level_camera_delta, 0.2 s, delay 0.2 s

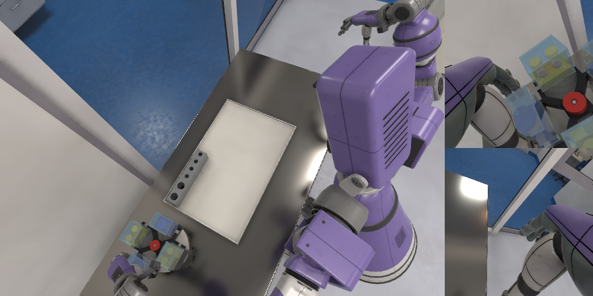R 411 747 748, 0 100 0, -56 0 83, 96, tips 15 -12 123, 21 106 124, 4 106 125, -12 107 122. L -360 838 -16, 2 100 1, 88 -1 -48, 64, tips 15 -6 125, 24 -85 126, 7 -85 125, -10 -43 55. Base. Camera 1030, -10 91 41, 99 11 0

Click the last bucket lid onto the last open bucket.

R500500500t500500500i500500500m500500500r500500500 L500497500500500499502t500501500i500499500m500499500r500500500
